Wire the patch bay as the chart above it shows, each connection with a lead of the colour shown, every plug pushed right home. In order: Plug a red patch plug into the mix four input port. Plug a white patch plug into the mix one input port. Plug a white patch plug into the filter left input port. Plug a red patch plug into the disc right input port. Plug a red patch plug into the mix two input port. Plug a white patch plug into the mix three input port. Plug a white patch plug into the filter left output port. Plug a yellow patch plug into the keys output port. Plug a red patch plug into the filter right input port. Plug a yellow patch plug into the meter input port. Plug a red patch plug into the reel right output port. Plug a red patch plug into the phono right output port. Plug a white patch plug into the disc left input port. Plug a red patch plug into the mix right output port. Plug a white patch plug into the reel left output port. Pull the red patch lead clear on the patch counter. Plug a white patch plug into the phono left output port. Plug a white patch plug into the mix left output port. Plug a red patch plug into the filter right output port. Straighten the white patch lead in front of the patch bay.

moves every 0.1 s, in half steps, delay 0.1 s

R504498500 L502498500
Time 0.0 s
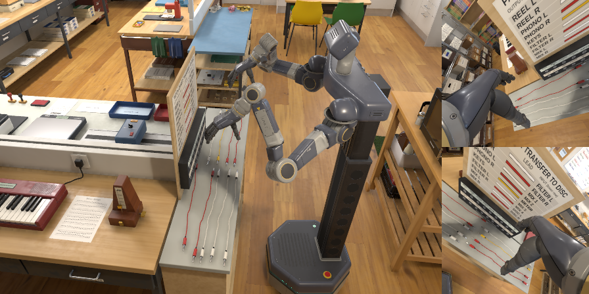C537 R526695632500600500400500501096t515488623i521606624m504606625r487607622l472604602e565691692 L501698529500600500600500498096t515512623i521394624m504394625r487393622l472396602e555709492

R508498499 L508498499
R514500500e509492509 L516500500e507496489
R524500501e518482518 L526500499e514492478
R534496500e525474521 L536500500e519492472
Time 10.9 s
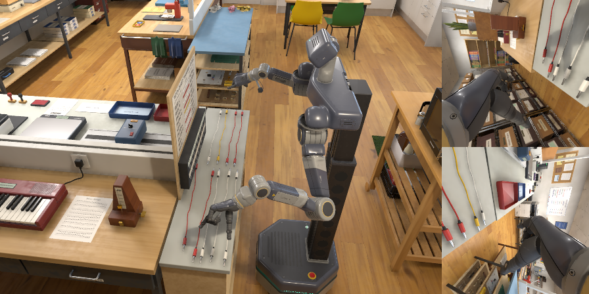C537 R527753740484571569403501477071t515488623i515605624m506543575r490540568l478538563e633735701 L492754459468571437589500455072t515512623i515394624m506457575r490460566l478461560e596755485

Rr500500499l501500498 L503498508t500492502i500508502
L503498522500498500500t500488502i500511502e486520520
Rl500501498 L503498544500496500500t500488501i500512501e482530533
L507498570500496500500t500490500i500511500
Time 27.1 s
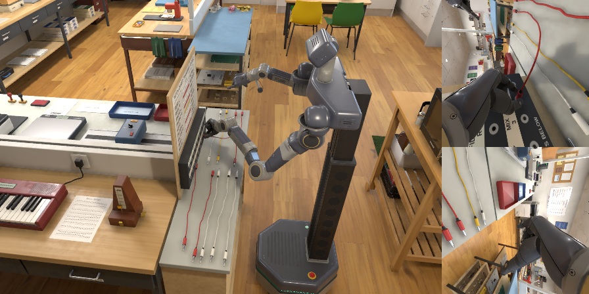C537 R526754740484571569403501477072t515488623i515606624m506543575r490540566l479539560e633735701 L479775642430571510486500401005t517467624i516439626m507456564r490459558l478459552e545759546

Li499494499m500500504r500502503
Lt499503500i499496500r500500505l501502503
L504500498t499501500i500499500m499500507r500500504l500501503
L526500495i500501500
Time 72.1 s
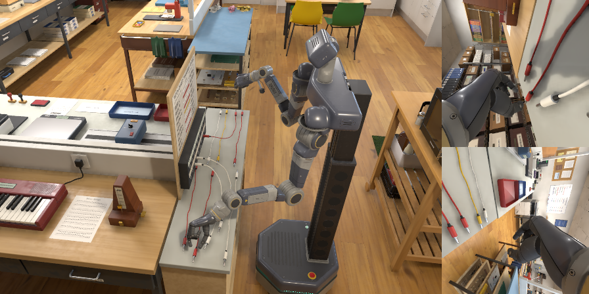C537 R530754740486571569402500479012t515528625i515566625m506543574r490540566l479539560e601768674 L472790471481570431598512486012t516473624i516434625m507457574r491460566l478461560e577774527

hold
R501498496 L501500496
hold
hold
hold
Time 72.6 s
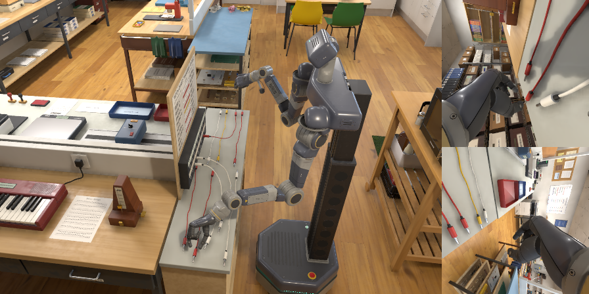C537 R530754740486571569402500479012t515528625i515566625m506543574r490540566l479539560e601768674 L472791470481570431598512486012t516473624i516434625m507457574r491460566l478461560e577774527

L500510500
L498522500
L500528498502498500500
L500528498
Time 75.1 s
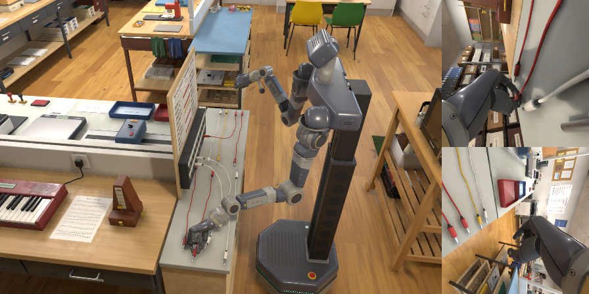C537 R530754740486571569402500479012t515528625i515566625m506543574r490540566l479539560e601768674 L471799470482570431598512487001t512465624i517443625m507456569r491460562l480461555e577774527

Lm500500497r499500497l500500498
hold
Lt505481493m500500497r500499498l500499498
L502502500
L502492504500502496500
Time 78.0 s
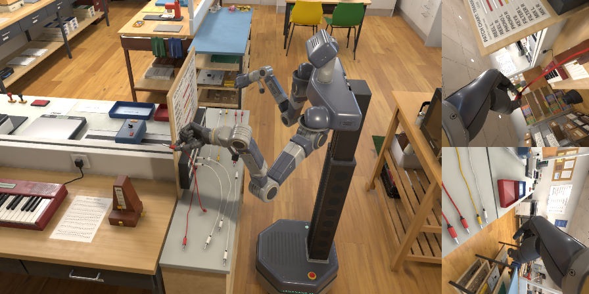C537 R530754740486571569402500479012t515528625i515566625m506543574r490540566l479539560e601768674 L460678492408530473529501404002t513466624i516443625m507455563r490457556l478458551e540731491

L499460510497514506500
L506494515498510502500
L513526527500506498500
L521554542501504494500
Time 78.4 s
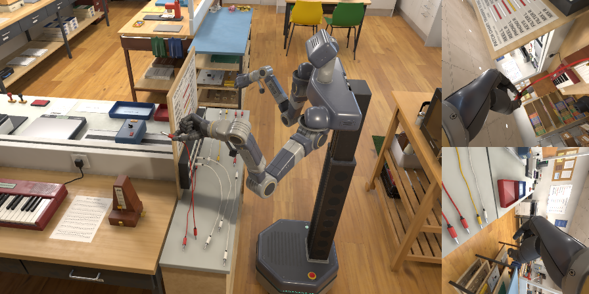C537 R530754740486571569402500479012t515528625i515566625m506543574r490540566l479539560e601768674 L460673496405527482519500402002t513466624i516443625m507455563r490457556l478458551e537725491

L527570553501506492500
L528576561501508490500
L529576567501508490500t501489497i502510497
L533574570502508488500t501487496i502512496
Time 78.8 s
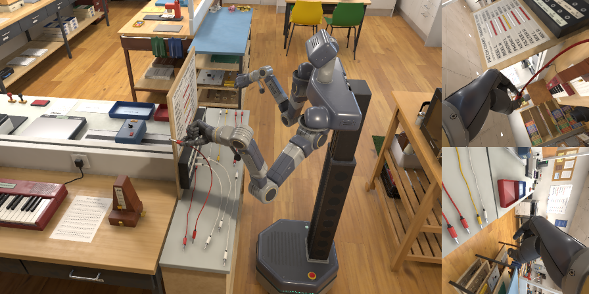C537 R530754740486571569402500479012t515528625i515566625m506543574r490540566l479539560e601768674 L465689508407533486514500401002t513466624i516443625m507455563r490457556l478458551e540737495

L537572570502508488500t501485496i502514495
L537570570500508488500t502484495i503516494
L535568570500508486500t502486496i502514495
L533566572502506486500t502488496i502512495
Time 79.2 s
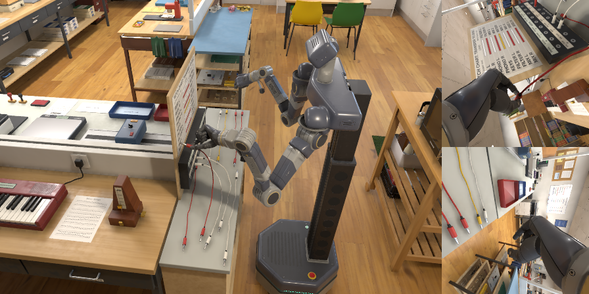C537 R530754740486571569402500479012t515528625i515566625m506543574r490540566l479539560e601768674 L473705524409541492509499400001t511465624i517443626m507455563r490457556l478458551e545750503

L532564575502506488500t502492498i500508497
L530562577500508488500
L527560583500508488500t503491498
L523556586500506488500
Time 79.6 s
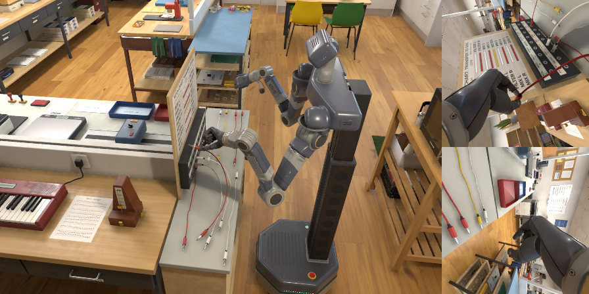C537 R530754740486571569402500479012t515528625i515566625m506543574r490540566l479539560e601768674 L479720541413550497504500400002t511466624i516443625m507455563r490457556l478458551e551759511

L523554586500506488500
L523554588501506490500
L524552592501506492500
L520550592501508490500
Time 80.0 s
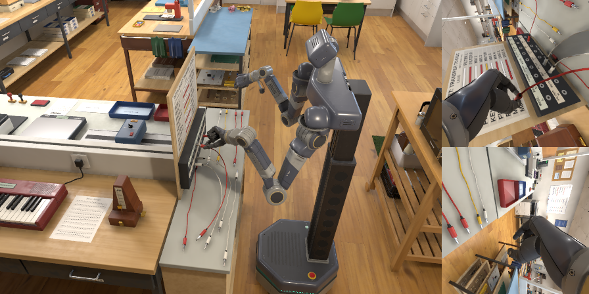C537 R530754740486571569402500479012t515528625i515566625m506543574r490540566l479539560e601768674 L484732561418557500500500400002t511466624i516443625m507455563r490457556l478458551e557765519

L518546593501508490500
L516544595499506492500
L516544597499506492500t503489497i502510497
L516544595501506492500i502509497
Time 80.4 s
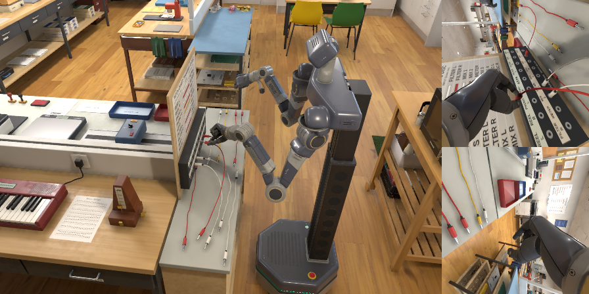C537 R530754740486571569402500479012t515528625i515566625m506543574r490540566l479539560e601768674 L487743583422563504495499400002t511466624i516443625m507455563r490457556l478458551e560768526

L514546593501506494500t503488496i502511496
L514550593501506494500t503486495i502512495
L514554593501508492500t503484495i502514495
L513558587501508492500t503483494i502515494
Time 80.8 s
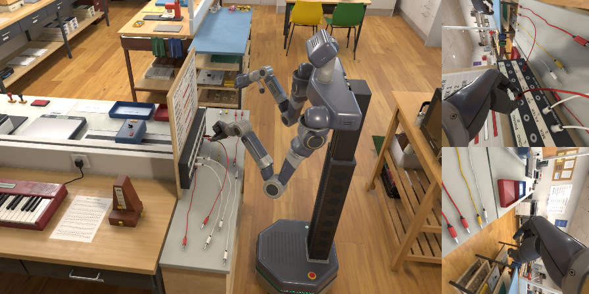C537 R530754740486571569402500479012t515528625i515566625m506543574r490540566l479539560e601768674 L490754604426567507490500400001t511465624i517443625m507455563r490457556l478458551e560769532

L509562575499506494500t504481493i502517493
L501568542500504496500t505482494
L493568509502502498500
L489554489i503518493
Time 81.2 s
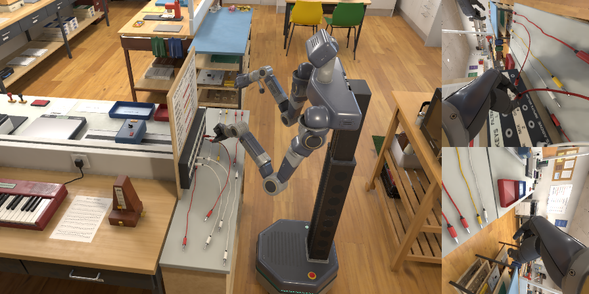C537 R530755740486571569402500479012t515528625i515566625m506543574r490540566l479539560e601768674 L491769618430571509486499401000t511464624i516443625m507455563r490457556l478458551e560769536

L488536485t505488496i502512495
L491516489t504492498i500507497
L491502495
hold
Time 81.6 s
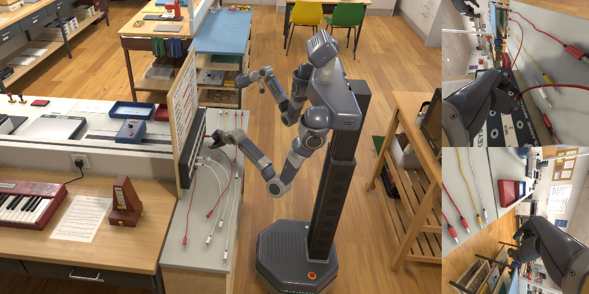C537 R530754740486571569402500479012t515528625i515566625m506543574r490540566l479539560e601768674 L488776616430571510486500401001t512465624i516442625m507455563r490457556l478458551e565771535

hold
hold
hold
hold
L500498500499496494500
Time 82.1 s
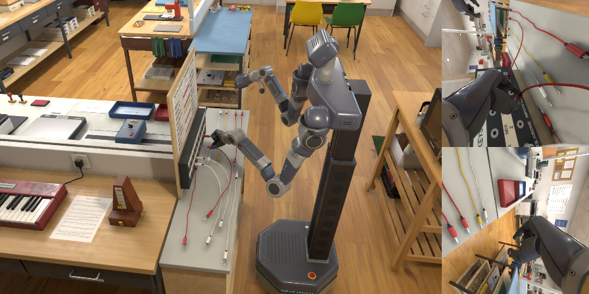C537 R530754740486571569402500479012t515528625i515566625m506543574r490540566l479539560e601768674 L488776616430571510486500401002t512466624i516442625m507455563r490457556l478458551e564771535

L496496502498486486500
L494494503499484488500
L494496499499490494500
L496500497
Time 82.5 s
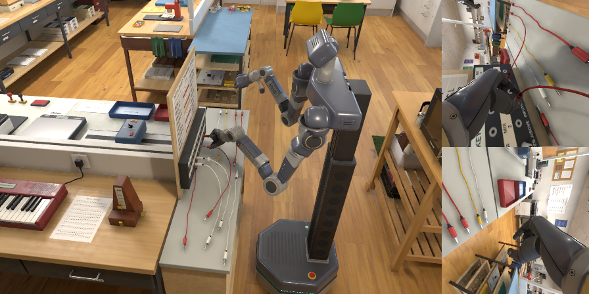C537 R530754740486571569402500479012t515528625i515566625m506543574r490540566l479539560e601768674 L487775617434575504494500400002t512466624i516443625m507455563r490457556l478458551e561769537

L498500496500500500500
L498498498
L496498499
L496498500
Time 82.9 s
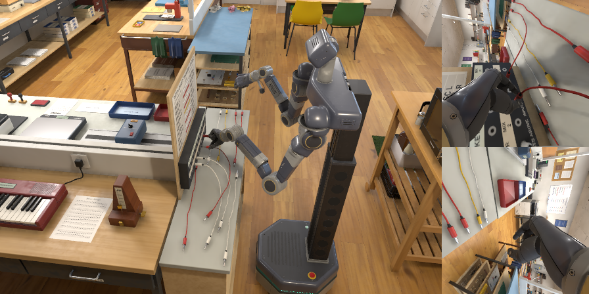C537 R530754740486571569402500479012t515528625i515566625m506543574r490540566l479539560e601768674 L486775617435576503495500400002t512466624i516443625m507455563r490457556l478458551e560769537

L496498499
L496498499t501491498i501508498
L494500497
L494500499
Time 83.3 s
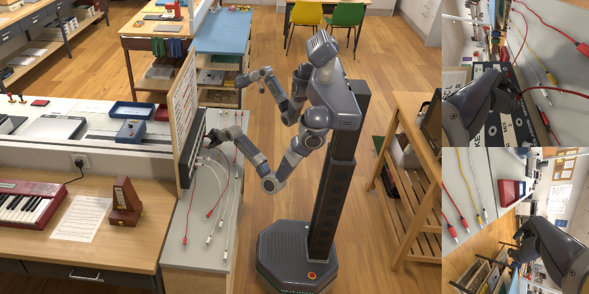C537 R530754740486571569402500479012t515528625i515566625m506543574r490540566l479539560e601768674 L485775617435576503495500400002t512466624i516442625m507455563r490457556l478458551e558768537

L492498499
L490498499
L490498499
L490498499
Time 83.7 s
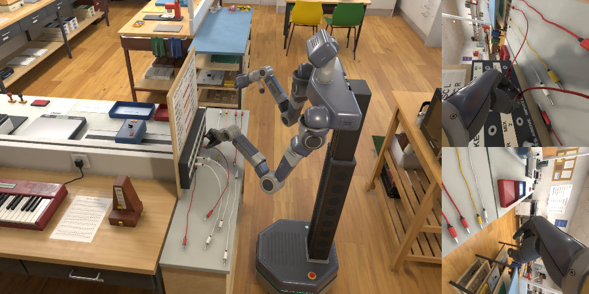C537 R530754740486571569402500479012t515528625i515566625m506543574r490540566l479539560e601768674 L482776617435576503495500400001t512465624i516442625m507455562r490457556l478458551e557768537

L502500498t501489496i502511496
L506500497t501487496i502512496
Li502513496
Lt502487496
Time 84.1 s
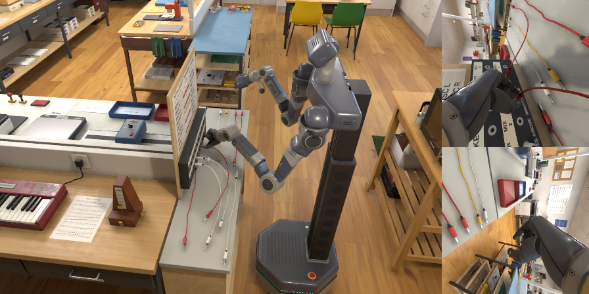C537 R530754740486571569402500479012t515528625i515566625m506543574r490540566l479539560e601768674 L482776617435576503495500400001t512465624i516443625m507455562r490457556l478458551e557768537

hold
L504498498
Lt503490497i502510496
Lt505489497i502511496
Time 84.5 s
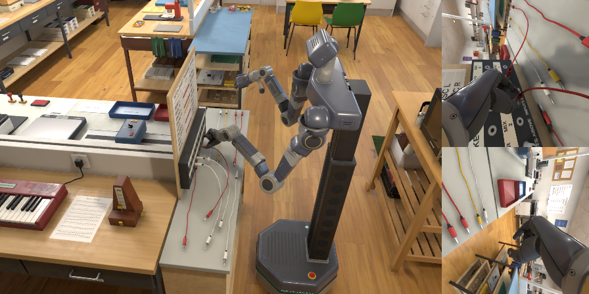C537 R530754740486571569402500479012t515528625i515566625m506543574r490540566l479539560e601768674 L482776617435576503495500400001t511465624i516443626m507455562r490457556l478458551e557768537

L502498498t505485495i503514494
Lt503489497i501511496
L502498498t500497499i500503499
Lt499501500i499499500
L500498498500502502500t500502500i500498500
